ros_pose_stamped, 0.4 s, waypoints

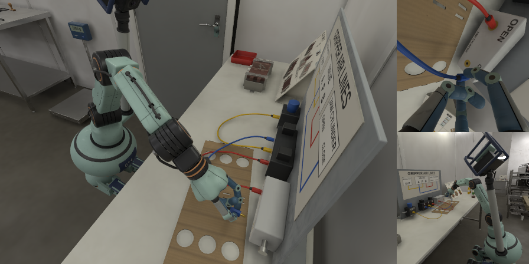R 662 -264 108, 66 0 -75, 75 0 66, 20, tips 0 28 102, 13 2 145, -12 1 144. Base. Camera 678 -542 618, -29 68 -67, 92 40 1
pose: {position: {x: 0.6620, y: -0.2637, z: 0.1077}, orientation: {x: 0.660, y: 0.662, z: 0.249, w: 0.253}}
gripper: {position: 0.0199}
thumb: {thumb_x: 0.0000, thumb_y: 0.0283, thumb_z: 0.1022}
index: {index_x: 0.0130, index_y: 0.0022, index_z: 0.1450}
middle: {middle_x: -0.0123, middle_y: 0.0014, middle_z: 0.1442}
base: {forward: 0.0000, left: 0.0000, turn_left: 0.000}

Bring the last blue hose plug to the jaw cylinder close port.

pose: {position: {x: 0.6678, y: -0.2611, z: 0.0862}, orientation: {x: 0.660, y: 0.662, z: 0.249, w: 0.252}}
gripper: {position: 0.0050}
thumb: {thumb_x: 0.0000, thumb_y: 0.0282, thumb_z: 0.1023}
index: {index_x: -0.0036, index_y: -0.0016, index_z: 0.1367}
middle: {middle_x: 0.0042, middle_y: -0.0008, middle_z: 0.1359}
base: {forward: -0.0001, left: 0.0000, turn_left: 0.000}
